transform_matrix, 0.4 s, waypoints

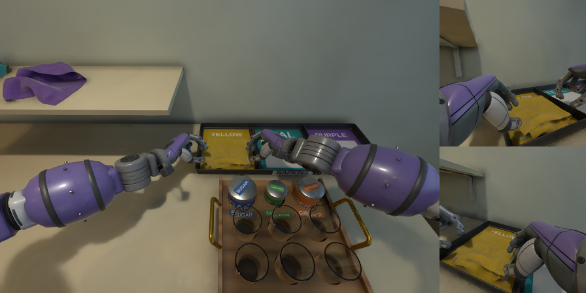R 568 -103 859, 16 48 -86, 98 4 20, 23, tips 15 28 124, 24 65 125, 6 66 125, -10 40 66. L 569 58 859, 26 -65 -71, -92 6 -39, 23, tips 15 -28 124, 24 -66 126, 6 -66 125, -10 -40 66. Base. Head 0 46. Camera 174 0 1294, 70 0 -72, 0 -100 0
right matrix: -0.128 0.978 0.164 0.568 0.878 0.035 0.477 -0.103 0.461 0.205 -0.864 0.859; gripper: 0.023; thumb: 0.015 0.028 0.124; index: 0.024 0.065 0.125; middle: 0.006 0.066 0.125; ring: -0.010 0.040 0.066
left matrix: -0.292 -0.919 0.264 0.569 -0.760 0.055 -0.648 0.058 0.581 -0.390 -0.715 0.859; gripper: 0.023; thumb: 0.015 -0.028 0.124; index: 0.024 -0.066 0.126; middle: 0.006 -0.066 0.125; ring: -0.010 -0.040 0.066
base: 0.000 0.000 0.000
head: 0.001 0.799

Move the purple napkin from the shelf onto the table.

right matrix: -0.128 0.978 0.163 0.552 0.878 0.036 0.476 -0.114 0.460 0.204 -0.864 0.898; gripper: 0.028; thumb: 0.015 0.025 0.124; index: 0.024 0.069 0.125; middle: 0.007 0.069 0.125
left matrix: -0.292 -0.920 0.263 0.554 -0.760 0.056 -0.648 0.069 0.581 -0.389 -0.715 0.897; gripper: 0.028; thumb: 0.015 -0.025 0.124; index: 0.024 -0.068 0.126; middle: 0.006 -0.069 0.125
